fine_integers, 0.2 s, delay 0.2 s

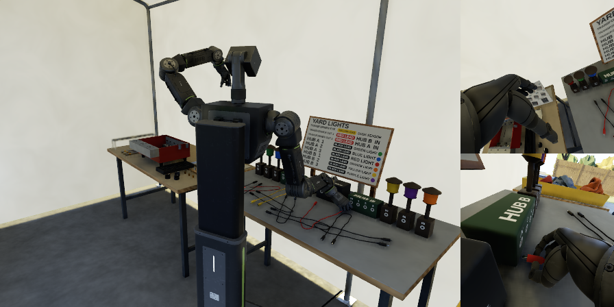R 465 -434 831, 42 -27 -87, -55 -84 0, 3, tips 12 26 91, 17 45 92, 6 38 53, -8 36 47, -18 35 43. L 480 306 1446, 0 0 -100, -100 0 0, 81, tips 13 10 103, 18 -89 104, 3 -90 105, -11 -90 102, -24 -88 86. Base. Camera -1125 -606 1570, 84 46 -28, 48 -88 0
46472,-43351,83086,27824,-8279,7476,316,1207,2570,9094,1743,4478,9234,553,3815,5289,-846,3580,4705,-1822,3508,4319,48004,30574,144593,22208,-22197,1,8060,1266,1036,10330,1775,-8905,10425,335,-8955,10525,-1056,-9011,10210,-2365,-8789,8573,0,0,0

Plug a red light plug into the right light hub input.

46082,-43763,84809,29033,-8296,7888,0,1407,3370,8694,1748,3724,8840,551,3817,5281,-858,3597,4749,-1792,3513,4327,48010,30570,144591,22216,-22205,8,8060,1266,1036,10330,1775,-8905,10425,335,-8955,10525,-1056,-9011,10210,-2365,-8789,8573,-4,-1,0
